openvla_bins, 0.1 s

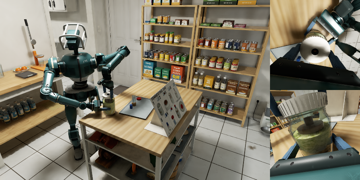R -222 130 1570, 97 1 23, 21 42 -88, 104. L -219 39 1527, 0 91 42, -64 -32 70, 92. Base. Camera 840, -1 -91 -42

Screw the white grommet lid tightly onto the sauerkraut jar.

128 128 128 128 128 128 217 128 129 128 128 136 132 191 128 128 128
